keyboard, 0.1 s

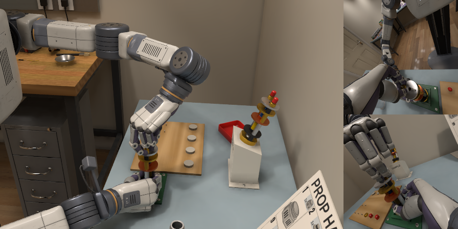R -57 611 744, 16 35 92, 99 -12 -12, 8, tips 22 30 124, 17 63 125, 6 43 72, -10 40 64, -21 39 58. L -57 512 732, -1 100 -1, 86 2 52, 8, tips 17 -35 125, 25 -58 127, 6 -57 125, -10 -43 56, -22 -42 51. Base. Camera 1475, 0 50 87, 100 -1 0

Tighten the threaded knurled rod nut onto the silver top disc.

L> r1 q7 z10 thumb 0 2 0 index 0 -2 -1 middle 0 -2 0 ring 0 1 2 little 0 1 2
